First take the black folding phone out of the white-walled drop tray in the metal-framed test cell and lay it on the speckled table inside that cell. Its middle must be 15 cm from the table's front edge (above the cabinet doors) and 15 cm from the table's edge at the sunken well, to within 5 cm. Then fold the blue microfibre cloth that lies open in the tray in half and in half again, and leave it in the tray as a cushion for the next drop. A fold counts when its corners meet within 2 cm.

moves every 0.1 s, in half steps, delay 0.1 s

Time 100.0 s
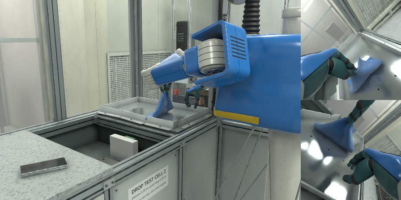C513 R561592621496600504427495568030t515524625i521569626m504569626e639594571 L523569618500600500578500437000t512459624i522453625m504451626e507536527

hold
hold
hold
hold
hold
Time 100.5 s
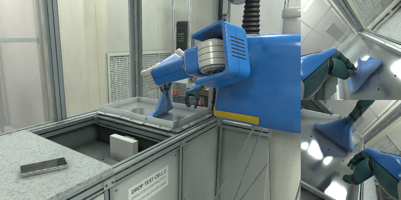C513 R561592621496600504427495568030t515524625i521569626m504569626e639594571 L523569618500600500578500437000t512459624i522453625m504451626e507536527

hold
hold
hold
hold
hold
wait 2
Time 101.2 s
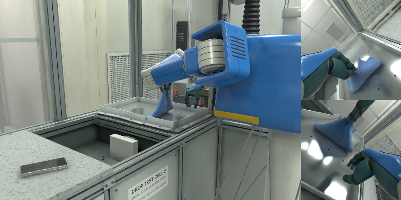C513 R561592621496600504427495568030t515524625i521569626m504569626e639594571 L523569618500600500578500437000t512459624i522453625m504451626e507536527

hold
hold
hold
hold
hold
hold
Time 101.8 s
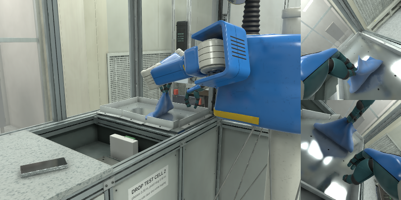C513 R561592621496600504427495568030t515524625i521569626m504569626e639594571 L523569618500600500578500437000t512459624i522453625m504451626e507536527

hold
hold
hold
hold
L507504489500500498500
L514512480e491500493
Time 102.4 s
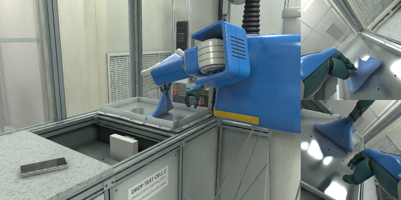C513 R561592621496600504427495568030t515524625i521569626m504569626e639594571 L523569618500600500578500437000t512459624i522453625m504451626e507537527

L521520473498500496500e487496489
L523522471497504494500e489504489
L519522474495516494500e486512483
L514520478493530495500
L512518481493536495500
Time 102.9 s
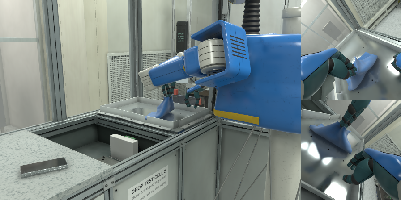C513 R561592621496600504427495568030t515524625i521569626m504569626e639594571 L528575611503600497573495432000t512459624i522453625m504451626e503538523

L512520481493538493500
L512520481493538495500
L512518483493538495500
L514520482496538496500
L514522480500538498500e489524475
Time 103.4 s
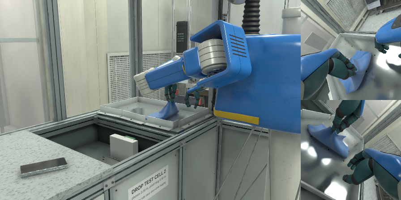C513 R561592621496600504427495568030t515524625i521569626m504569626e639594571 L531581607505599489548488413000t512459624i522453625m504451626e499541518

L514524480504538500500
L512522481506536499500
L512522483506534501500
L512520483506532501500
L511516487504526500500
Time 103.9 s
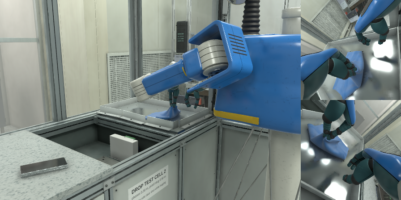C513 R561592621496600504427495568030t515524625i521569626m504569626e639594571 L534588603501600491514491401000t513458624i522453625m504451627e495547510

L507510489504518500500
L503504494502510500500
hold
hold
hold
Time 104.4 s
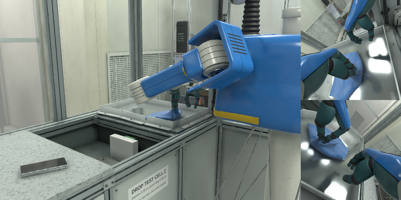C513 R561592621496600504427495568030t515524625i521569626m504569626e639594571 L536590601500600493502493400000t513458624i522453625m504451626e495548508

L509506489502506500500
L516514480504512500500
L521522473506514499500
L523526471506514499500
L523526473506512499500
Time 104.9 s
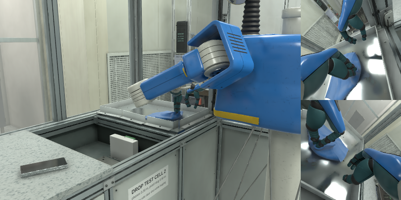C513 R561592621496600504427495568030t515524625i521569626m504569626e639594571 L539594598500600496495496400000t513458624i522453625m504451626e494550505

L520522478504508500500
L514518484504506500500
L511512487504504500500
L505506491
hold
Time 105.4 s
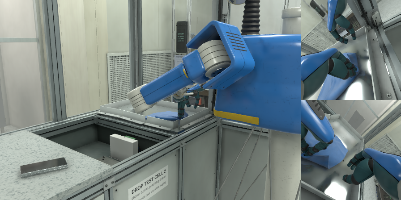C513 R561592621496600504427495568030t515524625i521569626m504569626e639594571 L543599594500600500489500401000t513458624i522453625m504451626e494555500

hold
hold
hold
hold
hold
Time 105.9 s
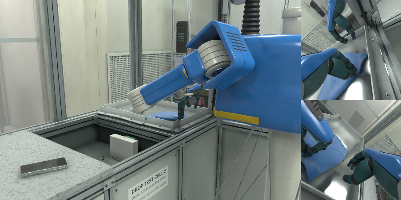C513 R561592621496600504427495568030t515524625i521569626m504569626e639594571 L543600594500600500489500401000t513458624i522453625m504451626e494556500

Lt505479490i498512494m501506495
Lt503500498i499493500m500489500
Lt503516500i501482501m500484499
Lt504518501i503481500m500485499
Lt502518501i502483499m500485499
Lt501507501i501492500m500491500
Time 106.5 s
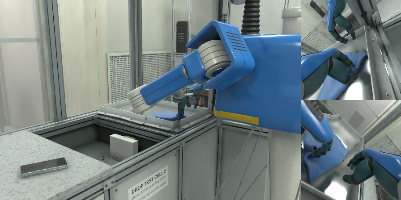C513 R561592621496600504427495568030t515524625i521569626m504569626e639594571 L543600594500600500488500401028t515475624i521431625m504433625e494556500

Lt500501500i500499500m500497500
hold
Lm500502500
hold
Li500501500
L500494498
L500484498
L498470500
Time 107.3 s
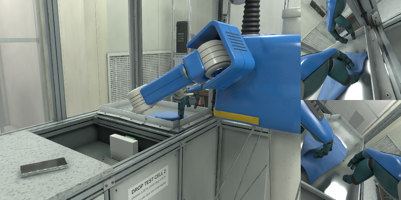C513 R561592621496600504427495568030t515524625i521569626m504569626e639594571 L543599594500600500488500401031t515476624i521431625m504431625e494555500

L494456503
L489448507500498500500
L478454515500492500500
L466464522500486500500
L463472524500484500500
